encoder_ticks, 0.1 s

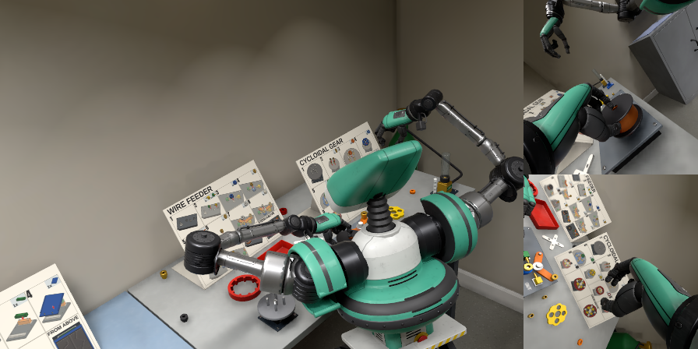R joints 121 81 -69 107 107 -78 -21, 486 -317 336, 31 -7 -95, 65 74 16, 32, tips 15 23 124, 24 70 125, 6 70 125, -10 40 66, -22 39 60. L joints -56 126 62 134 134 -13 -44, 357 -41 115, 3 -46 -89, -7 88 -46, 19, tips 16 -25 124, 17 -73 125, 6 -45 63, -10 -43 56, -22 -42 51. Torso joints 178. Base. Camera -912 659 1169, 83 -29 -48, -39 -91 -12
3427,2969,1268,3263,3261,1157,1809,32,15,23,124,24,70,125,6,70,125,-10,40,66,-22,39,60,1409,3482,2757,3567,3569,1897,1545,19,16,-25,124,17,-73,125,6,-45,63,-10,-43,56,-22,-42,51,178,0,0,2048

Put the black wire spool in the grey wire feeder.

3427,2969,1268,3263,3261,1157,1809,32,15,22,124,24,70,125,6,70,125,-10,40,65,-22,39,60,1374,3471,2775,3570,3573,1911,1523,27,15,-17,124,16,-80,125,6,-44,68,-10,-41,60,-21,-40,53,178,0,0,2048
